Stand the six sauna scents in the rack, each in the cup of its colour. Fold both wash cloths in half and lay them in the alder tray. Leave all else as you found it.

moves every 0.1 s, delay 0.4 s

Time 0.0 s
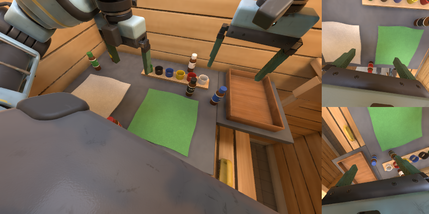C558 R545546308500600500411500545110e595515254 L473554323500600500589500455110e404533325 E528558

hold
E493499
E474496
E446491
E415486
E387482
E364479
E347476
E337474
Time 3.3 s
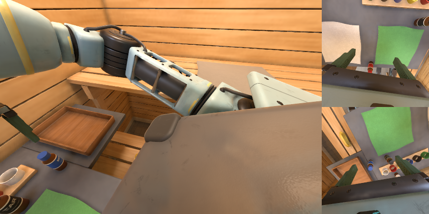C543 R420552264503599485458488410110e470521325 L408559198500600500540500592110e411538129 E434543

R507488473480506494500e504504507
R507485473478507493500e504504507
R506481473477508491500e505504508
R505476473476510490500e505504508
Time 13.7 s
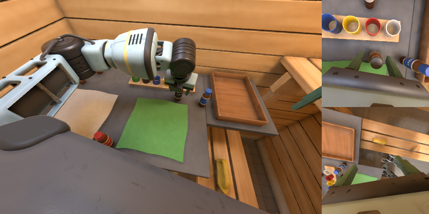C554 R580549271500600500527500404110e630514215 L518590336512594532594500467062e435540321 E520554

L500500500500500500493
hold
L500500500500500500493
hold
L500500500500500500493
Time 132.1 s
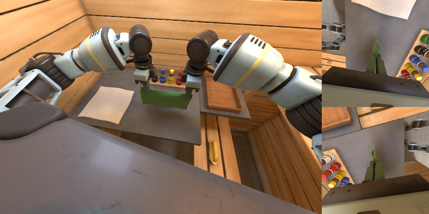C554 R528591331500600500483500401004e582542278 L481591340499600500517500598004e408552320 E520554

hold
hold
hold
hold
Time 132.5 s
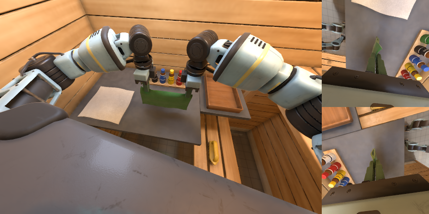C554 R528591332500600500483500401004e582542278 L481591340499600500517500598004e408552320 E520554

hold
hold
hold
hold
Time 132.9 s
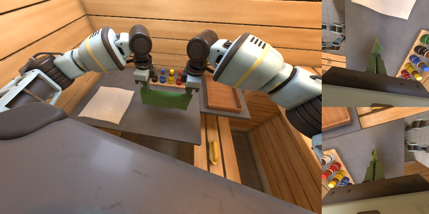C554 R528591332500600500483500401004e582542278 L481591340499600500517500598004e408553320 E520554

hold
B503502495
B508505484
B515509471
B521513459
B527517449
B532519440
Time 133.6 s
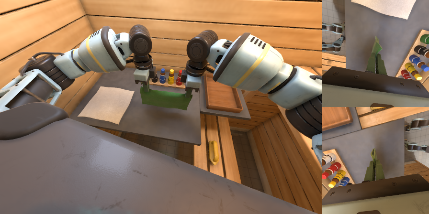C554 R528591332500600500483500401004e582542278 L481591341499600500517500598004e408553320 E520554

B536521432
B539522427
B541523423
B541523422
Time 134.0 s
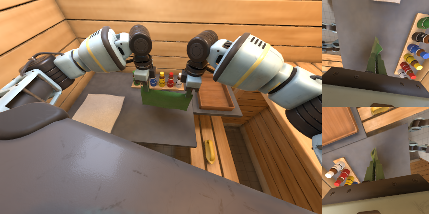C554 R528591332500600500483500401004e583542278 L481591340499600500517500599004e408553320 E520554

B540523424
B539522426
B536521431
B533519437
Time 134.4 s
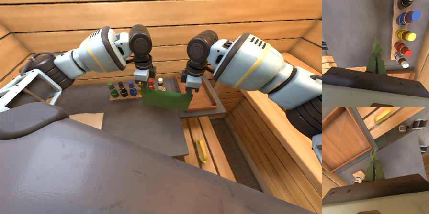C554 R528591332500600500483500401004e583542278 L481591340499600500517500599004e409553320 E520554

B529517446
B523514456
B517510467
B510507479
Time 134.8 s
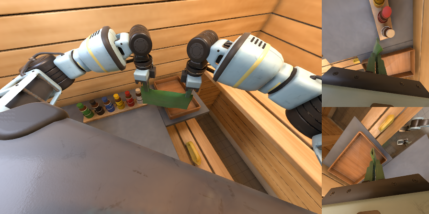C554 R528591331500600500483500401004e584542277 L481591340499600500517500599004e411552323 E520554

hold
hold
hold
hold
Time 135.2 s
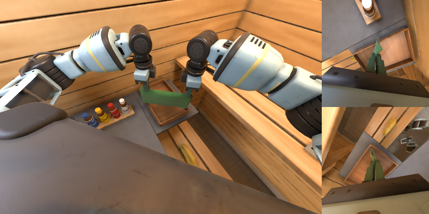C554 R528591331500600499483499401004e583542277 L481591340499600500517501599004e409552319 E520554

hold
hold
hold
hold
